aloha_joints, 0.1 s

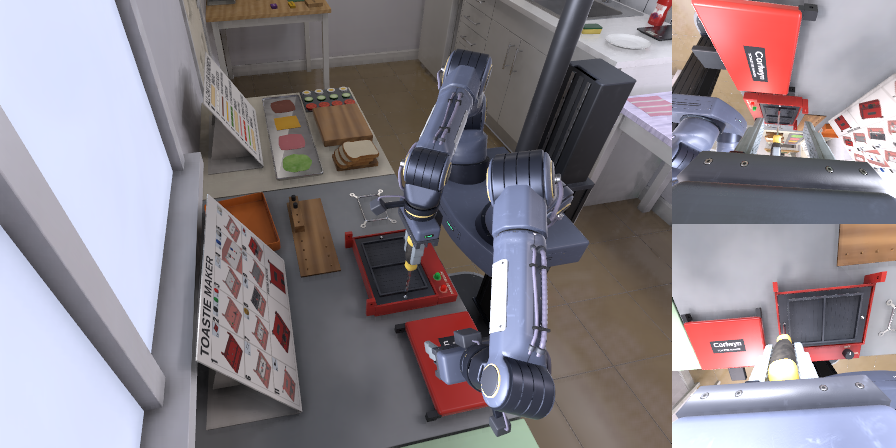R joints -63 67 -15 50 2 81 54, 380 267 1020, 0 0 -100, 1 -100 0, 29. L joints 24 42 -51 63 41 110 24, 388 485 1006, 0 -71 -71, 100 1 0, 56. Torso joints 524. Base. Camera 662 840 1691, -14 -71 -69, -98 20 -1
[0.419, 0.735, -0.883, 1.108, 0.721, 1.920, 0.420, 0.51, -1.105, 1.169, -0.260, 0.871, 0.041, 1.408, 0.946, 0.26, 0.524, 0.000, 0.000, 0.000]

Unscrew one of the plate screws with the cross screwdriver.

[0.419, 0.735, -0.883, 1.107, 0.721, 1.920, 0.420, 0.51, -1.105, 1.171, -0.259, 0.872, 0.041, 1.405, 0.946, 0.00, 0.524, 0.000, 0.000, 0.000]
